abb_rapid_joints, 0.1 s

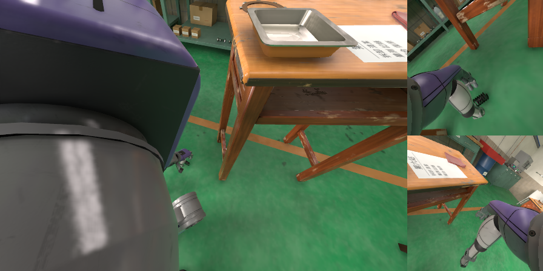R joints 148 30 -63 125 -103 113 -93, 511 -48 759, 0 0 -100, 100 0 0, 96, tips 15 -12 123, 21 106 124, 4 106 125, -13 107 122. L joints 24 18 7 52 9 0 26, 270 412 45, -5 -2 -100, -87 -50 5, 52, tips 15 -13 124, 23 -80 125, 6 -80 125, -10 -40 66. Torso joints 15. Head 66 57. Camera 235 64 872, 22 49 -84, 91 -41 0
T_ROB_R: MoveAbsJ [147.8,30.4,-62.7,125.4,-102.5,113.2,-93.1], vmax, fine, tool0;
T_ROB_R: g_MoveTo 96.0;
T_ROB_R: Set_thumb [14.9,-12.0,123.1];
T_ROB_R: Set_index [21.1,105.6,124.2];
T_ROB_R: Set_middle [3.9,106.3,125.3];
T_ROB_R: Set_ring [-12.6,106.7,121.6];
T_ROB_L: MoveAbsJ [23.7,17.9,6.9,51.8,9.4,-0.2,26.1], vmax, fine, tool0;
T_ROB_L: g_MoveTo 52.0;
T_ROB_L: Set_thumb [14.8,-13.2,124.4];
T_ROB_L: Set_index [23.3,-80.0,125.3];
T_ROB_L: Set_middle [6.4,-80.4,125.2];
T_ROB_L: Set_ring [-10.0,-40.1,66.3];
Set_torso [14.9];
Set_head [65.8,57.3];

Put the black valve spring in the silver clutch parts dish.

T_ROB_L: MoveAbsJ [27.4,18.3,4.7,44.1,9.8,3.9,26.5], vmax, fine, tool0;
T_ROB_L: g_MoveTo 52.3;
T_ROB_L: Set_thumb [14.9,-12.9,124.5];
T_ROB_L: Set_index [23.3,-79.7,125.4];
T_ROB_L: Set_middle [6.4,-80.1,125.3];
T_ROB_L: Set_ring [-10.7,-40.1,65.9];
